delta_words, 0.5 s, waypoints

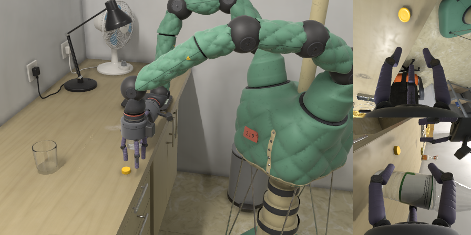R -138 679 1243, -34 26 -90, 38 -84 -38, 81. L -118 678 1064, -1 100 0, 72 0 69, 52. Camera 773, 1 44 90, 100 -2 0

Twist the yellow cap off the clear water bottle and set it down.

R left 48 up 27 near 62 tipnear 6 tipright 15 close 13 L right 57 up 61 near 93 tipaway 0
